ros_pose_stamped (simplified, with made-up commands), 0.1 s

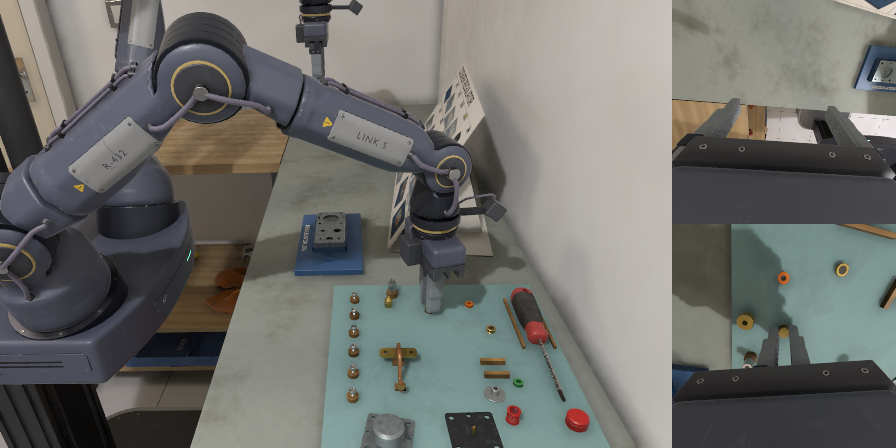R 609 -134 881, 0 0 -100, 26 -97 0, 13. L 424 415 1102, 0 0 -100, 0 -100 0, 110. Base. Camera 498 -761 1350, -4 88 -47, 100 2 -4
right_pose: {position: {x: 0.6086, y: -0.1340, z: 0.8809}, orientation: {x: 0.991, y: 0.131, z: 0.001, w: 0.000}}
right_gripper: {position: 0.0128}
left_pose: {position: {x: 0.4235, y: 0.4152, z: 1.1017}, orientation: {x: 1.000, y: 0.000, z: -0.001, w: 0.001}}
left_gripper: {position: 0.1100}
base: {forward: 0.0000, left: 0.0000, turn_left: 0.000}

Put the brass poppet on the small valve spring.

right_pose: {position: {x: 0.6084, y: -0.1339, z: 0.8846}, orientation: {x: 0.991, y: 0.131, z: 0.001, w: 0.000}}
right_gripper: {position: 0.0066}
left_pose: {position: {x: 0.4236, y: 0.4152, z: 1.1016}, orientation: {x: 1.000, y: 0.000, z: -0.001, w: 0.001}}
base: {forward: 0.0000, left: 0.0003, turn_left: 0.000}
